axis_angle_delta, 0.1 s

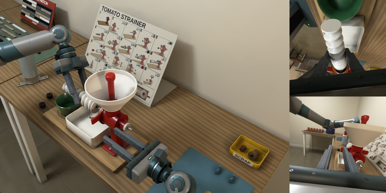R 488 -54 218, 0 100 -1, 100 0 0, 35. L 588 214 149, -21 -63 -74, 96 0 -27, 51. Base. Camera 93 -508 888, 58 49 -65, 65 -76 2

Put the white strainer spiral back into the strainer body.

right position: 0.0 0.0 0.0
left position: -0.1 -1.6 0.2; rotation: 0.06 0.99 0.09 1.6; gripper: 4.1
base: 0.0 0.0 0.0
